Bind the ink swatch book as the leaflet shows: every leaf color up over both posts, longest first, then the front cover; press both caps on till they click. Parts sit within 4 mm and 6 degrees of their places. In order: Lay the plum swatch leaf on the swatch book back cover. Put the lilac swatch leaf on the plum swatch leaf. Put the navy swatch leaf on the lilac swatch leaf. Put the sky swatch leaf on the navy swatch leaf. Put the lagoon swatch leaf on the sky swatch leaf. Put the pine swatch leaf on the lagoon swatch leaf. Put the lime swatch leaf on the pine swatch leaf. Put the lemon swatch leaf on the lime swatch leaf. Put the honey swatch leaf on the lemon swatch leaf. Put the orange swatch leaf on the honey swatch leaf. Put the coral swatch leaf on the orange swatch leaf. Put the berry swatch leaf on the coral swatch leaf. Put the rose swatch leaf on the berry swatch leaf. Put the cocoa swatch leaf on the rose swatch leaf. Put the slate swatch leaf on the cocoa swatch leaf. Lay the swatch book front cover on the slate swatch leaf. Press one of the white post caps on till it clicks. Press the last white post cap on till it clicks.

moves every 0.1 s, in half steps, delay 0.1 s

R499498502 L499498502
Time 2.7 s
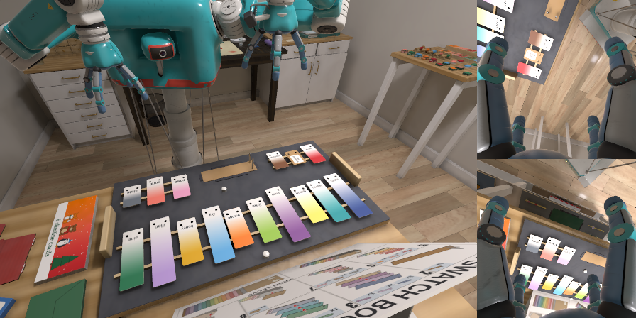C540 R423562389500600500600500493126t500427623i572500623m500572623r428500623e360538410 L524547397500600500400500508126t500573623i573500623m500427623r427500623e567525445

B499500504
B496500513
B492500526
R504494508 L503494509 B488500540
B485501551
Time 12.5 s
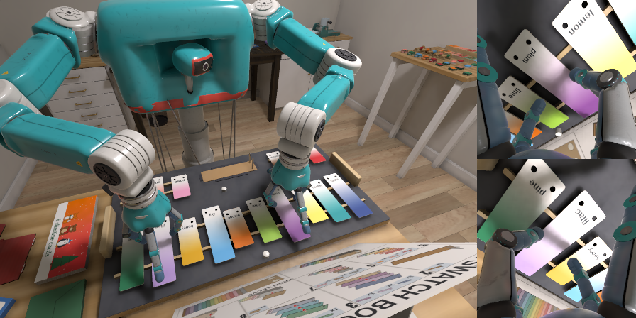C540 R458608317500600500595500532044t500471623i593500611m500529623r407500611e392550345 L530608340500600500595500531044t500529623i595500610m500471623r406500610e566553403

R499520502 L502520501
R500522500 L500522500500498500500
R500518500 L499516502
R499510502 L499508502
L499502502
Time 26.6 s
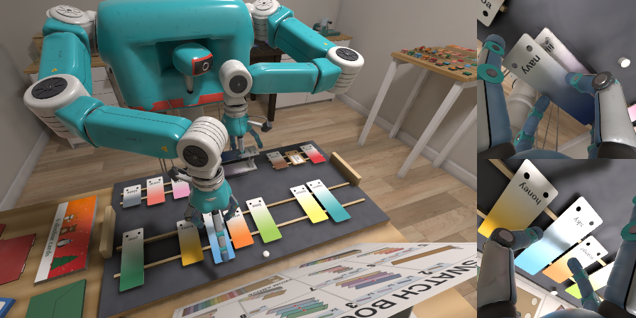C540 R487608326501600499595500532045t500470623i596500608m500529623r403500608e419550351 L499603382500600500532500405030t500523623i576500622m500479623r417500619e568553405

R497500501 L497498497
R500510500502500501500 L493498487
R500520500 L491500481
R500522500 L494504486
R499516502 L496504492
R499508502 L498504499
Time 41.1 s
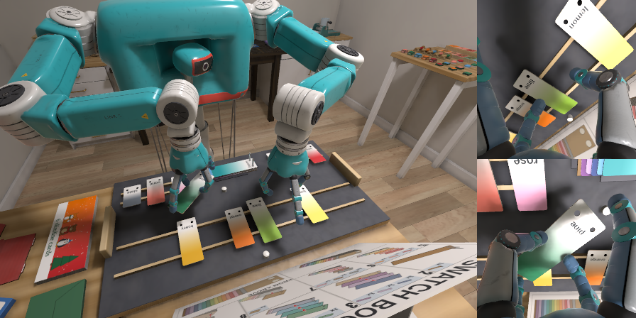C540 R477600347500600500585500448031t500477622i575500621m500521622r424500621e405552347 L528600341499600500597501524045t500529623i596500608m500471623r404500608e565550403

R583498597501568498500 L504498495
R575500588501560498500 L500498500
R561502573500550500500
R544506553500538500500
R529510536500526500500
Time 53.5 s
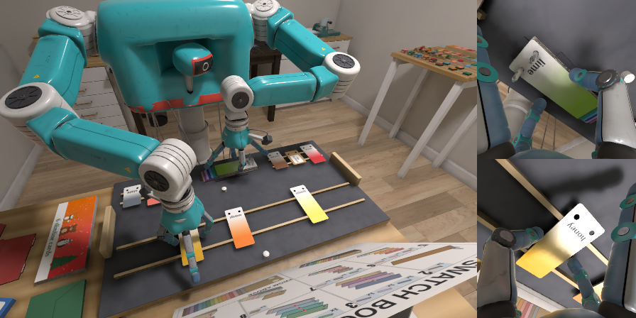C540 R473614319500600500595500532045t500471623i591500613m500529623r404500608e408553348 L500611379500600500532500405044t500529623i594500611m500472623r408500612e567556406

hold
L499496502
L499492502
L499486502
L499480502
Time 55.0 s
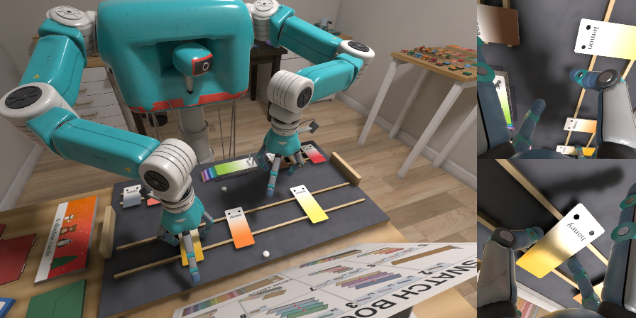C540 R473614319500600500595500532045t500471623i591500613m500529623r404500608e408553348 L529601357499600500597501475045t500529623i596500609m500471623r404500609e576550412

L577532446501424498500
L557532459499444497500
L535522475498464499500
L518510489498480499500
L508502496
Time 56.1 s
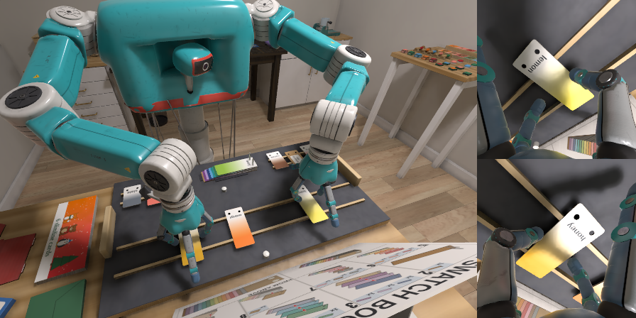C540 R473614319500600500595500532045t500471623i591500613m500529623r404500608e408553348 L546609345500600500595500532045t500529623i596500609m500471623r404500609e575553411

L499510502
L499518502
L500518500
L500512500
L499506502
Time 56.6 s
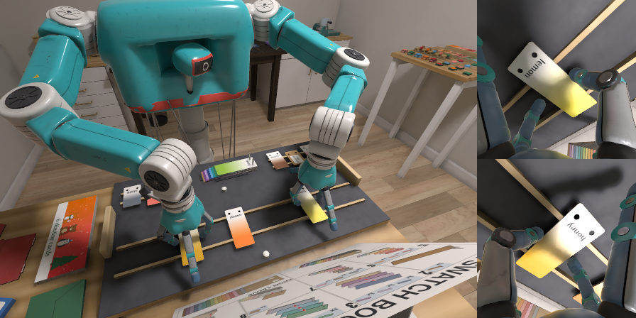C540 R473614319500600500595500532045t500471623i591500613m500529623r404500608e408553348 L546612345500600500595500532045t500529623i596500609m500471623r404500609e575555411

L499502502
hold
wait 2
Lt500492500m500508500
Lt500496500m500503500
Lt500494498i499500501m500508498r501500501
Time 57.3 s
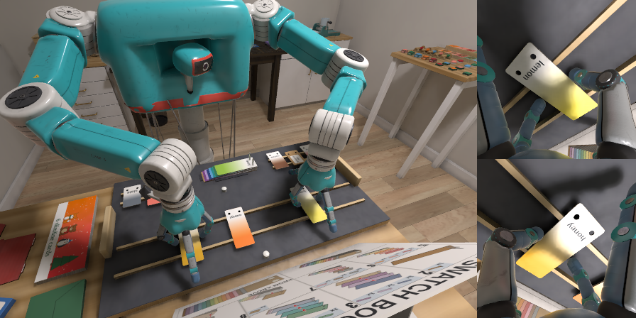C540 R473614319500600500595500532045t500471623i591500613m500529623r404500608e408553348 L546613345500600500595500532042t500527623i596500609m500472623r404500609e574555411

Lt500494497i497500503m500509496r505500504
Lt500493498i496500504m500510497
Lt500495499i495500504r505500504
L499498502t500495498i495500504m500508497r505500504
L499496502t500494497i496500503m500510496r505500504
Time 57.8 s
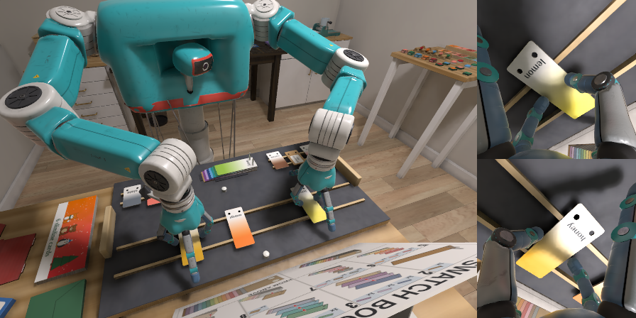C540 R473614319500600500595500532045t500471623i591500613m500529623r404500608e408553348 L546613345500600500595500532030t500522622i592500613m500477622r409500613e574555411

L499490502t500493497i498500502m500511496r506500504
L499480502i498500501r506500504
L489462509500508500500
L471436525500528500500i498500501r505500503
L447432544500552500500i495500503
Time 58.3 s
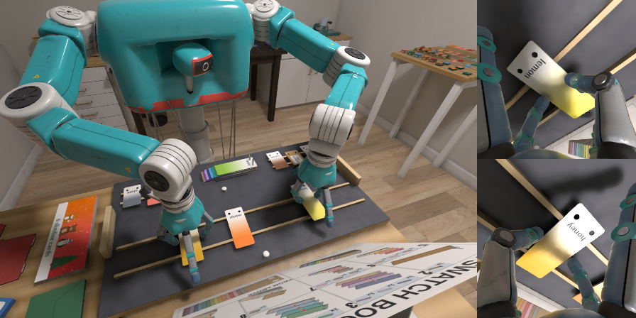C540 R474614319500600500595500532045t500471623i591500613m500529623r404500608e408553348 L545609345500600500595500530030t500522622i585500617m500478622r416500618e575553411

L422456564500576500500
L407482576500592500500
L399494582502598501500i497500502r502500501
L399496582502598501500
L397496581502598501500
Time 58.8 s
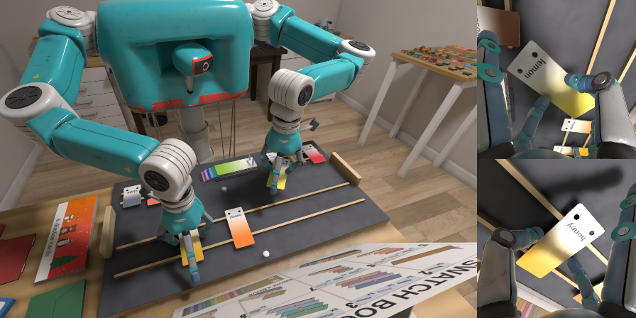C540 R473614319500600500595500532045t500471623i591500613m500529623r404500608e408553348 L525600362500600499592500461030t500522622i581500620m500478622r420500620e577550412

L406498575500590500500i500500499
L420504563500576500500
L442508547502556501500
L463510531501536503500i497500501r501500500
L480508517499520502500
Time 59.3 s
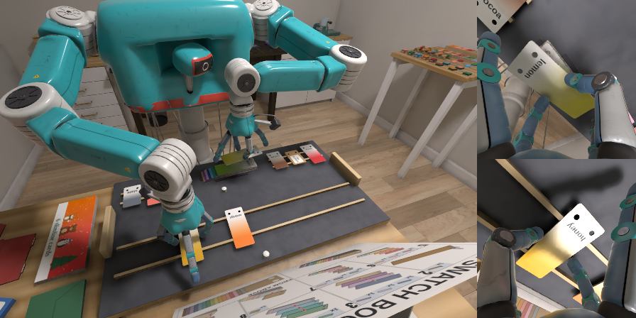C540 R473614319500600500595500532045t500471623i591500613m500529623r404500608e408553348 L502601379500600500540500408030t500522622i579500620m500478622r421500621e569552406

L491504508
Li498500501r503500501
hold
L499496502
L501496498
L501498490
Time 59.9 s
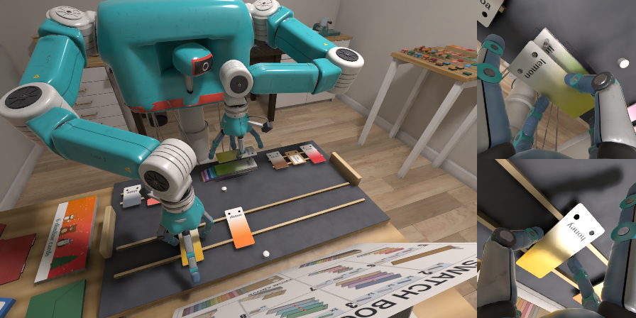C540 R474614319500600500595500532045t500471623i591500613m500529623r404500608e408553348 L499603382499600500532500405030t500522622i576500621m500478622r425500622e568553405

L503502484
L502504488
L499504496
L498504499
L499506502
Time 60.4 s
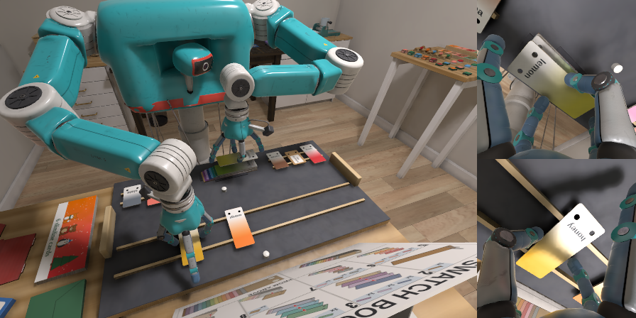C540 R473614319500600500595500532045t500471623i591500613m500529623r404500608e408553348 L500604379499600500532500405030t500522622i576500622m500478622r425500622e568553405

L499506502
L499508502
L499510502
L499514502
L499516502
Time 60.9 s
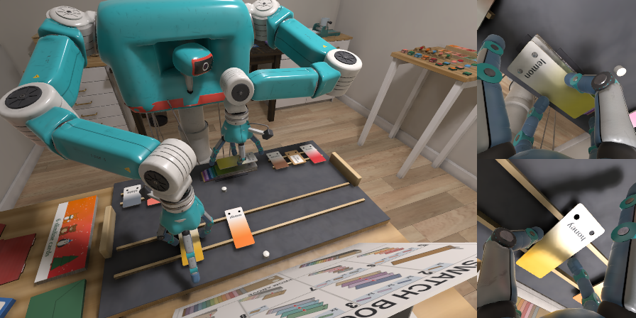C540 R473614319500600500595500532045t500471623i591500613m500529623r404500608e408553348 L500606379499600500532500405030t500522622i576500622m500478622r425500622e567555405

L499516502
L499510502
L499504502
hold
hold
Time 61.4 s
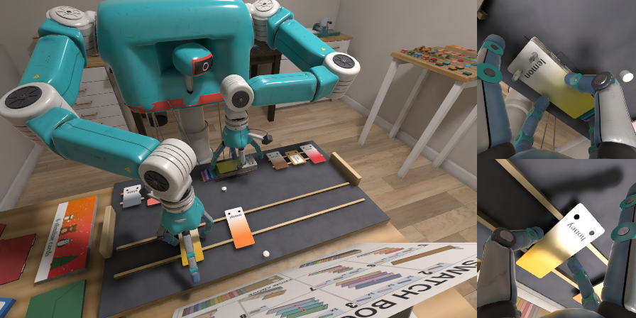C540 R473614319500600500595500532045t500471623i591500613m500529623r404500608e408553348 L500610379499600500532500405030t500522622i576500622m500478622r425500622e567557406

hold
Rt500507500i506500495m500493500 Lt500494498i501500500m500510496r498500499
Rt500504500m500497500 Lt500499499i508500496m500504498r491500496
Rt500505499i504500497m500493498r501500501 L500496500t500505500i512500493m500496500r487500493
Rt500504498i499500501m500492497r503500503 Lt500507501i515500491m500493501r485500491
Rt500506498i496500503m500491497r505500504 Lt500507501i513500491m500492501r489500492
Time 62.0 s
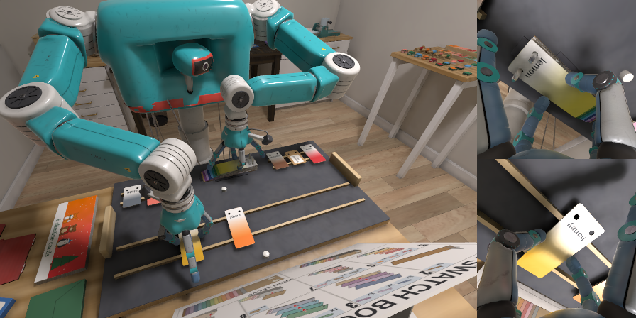C540 R473613319500600500595500532037t500475623i595500610m500525623r404500609e408553348 L500610378499600500532500405033t500524622i584500617m500477622r415500617e567557406

Ri496500503 Lt500504501i509500493m500495501r491500493
Rt500504499i496500503m500493498r504500503 L499496502t500501500
Rt500504499i495500504m500492498r505500504 Li503500497r497500497
Rt500505498i494500504m500491497r505500504 L499492502r498500498
Rt500506498i494500504m500490496r506500504 L499486502i502500498
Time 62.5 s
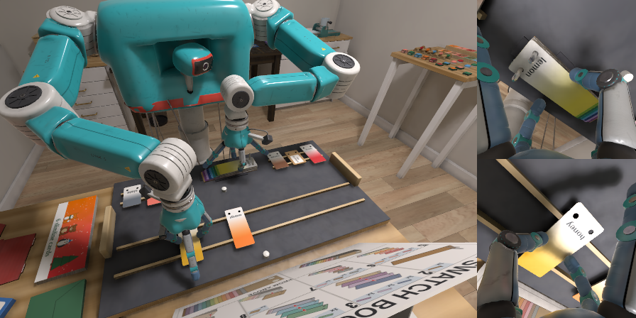C540 R474613319500600500595500532031t500478622i589500615m500522622r411500614e408553348 L500610379499600500532500405044t500529623i593500611m500471623r405500610e567557406

Ri495500503 L499478502
Ri494500503r503500502 L499468502r499500499
Ri495500503r504500502 L505460491500492500500i502500498
R497496501i495500503r504500502 L518456474500472500500
R497490501i495500502 L533464454500448500500i502500498
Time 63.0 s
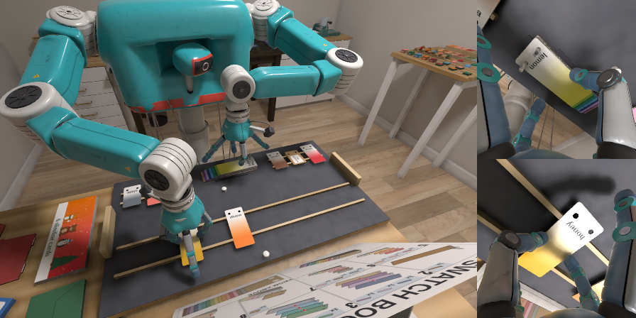C540 R474613319500600500595500532031t500478622i581500620m500522622r418500619e408553348 L501603377499600500537500407044t500529623i592500612m500471623r404500608e568553405

R497480501i497500501m500490496r504500502 L548480431500424500500i505500496
R507460513501508498500 L558492415500408500500
R518436537501526498500i499500501r504500502 L561496412500404500500
R532434566500550500500 L561498410500402500500
R546456596499574502500 L560498414501406498500
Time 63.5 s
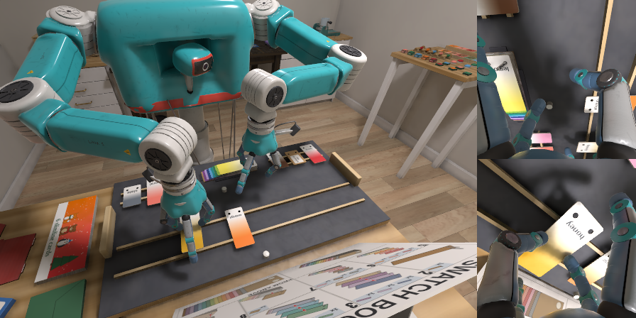C540 R476604324501600500598499519031t500478622i577500621m500522622r423500621e407550347 L515600357499600500591501458044t500529623i595500610m500471623r404500608e569551405

R557478614500590500500 L556496419499412497500
R561492621500596500500 L546496433498426499500
R560498625502598501500e557522526 L537496449498442499500
R560498625502598501500 L523496467498462499500
R556498618500594500500 L514496481498478499500
